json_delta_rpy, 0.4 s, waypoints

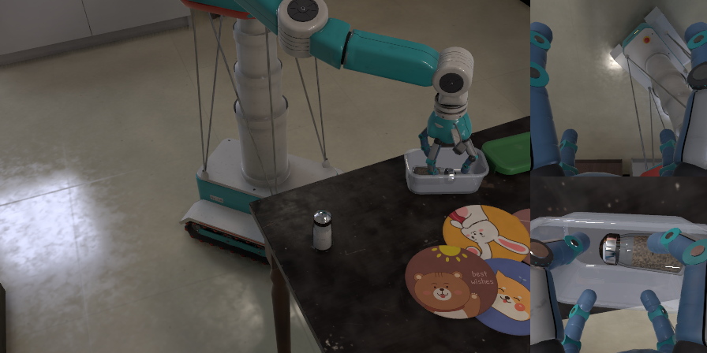R 628 -372 809, 9 4 -99, -94 34 -7, 67, tips 0 -40 123, 40 0 122, 0 40 122, -40 0 123. L 416 -44 1043, 0 0 -100, 0 -100 0, 126, tips 0 73 123, 73 0 123, 0 -73 123, -73 0 123. Camera 723 -1307 1611, -35 64 -68, 90 44 -6

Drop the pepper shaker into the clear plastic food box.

{"right": {"position": {"x": -0.7, "y": 0.5, "z": 19.5}, "rotation": {"roll": 0.1, "pitch": 0.0, "yaw": 0.0}, "grip": 0.61, "thumb": {"thumb_x": 0.0, "thumb_y": -0.2, "thumb_z": 0.0}, "index": {"index_x": 9.5, "index_y": 0.0, "index_z": 0.7}, "middle": {"middle_x": 0.0, "middle_y": 10.0, "middle_z": 1.0}, "ring": {"ring_x": -0.4, "ring_y": 0.0, "ring_z": 0.0}}, "left": {"position": {"x": 0.3, "y": -0.3, "z": -0.1}}}
